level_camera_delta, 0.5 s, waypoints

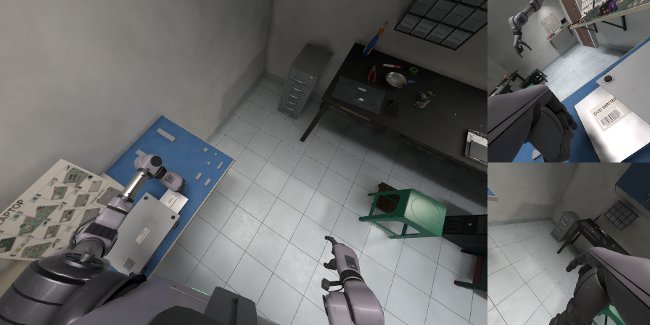R 335 732 -95, 0 100 0, 32 0 95, 56, tips 15 -2 124, 25 95 126, 5 44 74, -11 40 66, -27 38 60. L -345 854 180, 1 100 -2, -84 2 54, 0, tips 21 -44 81, 20 -48 125, 5 -44 75, -11 -40 66, -27 -38 60. Base. Head 19 69. Camera 1710, 0 93 36, 100 0 0

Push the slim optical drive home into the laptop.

R501500500500501500499t499501500i500500500m500500500r500500500l500500500 L510508512503500501500t500500500i500500500m500500500r500500500l500500500 B500500500
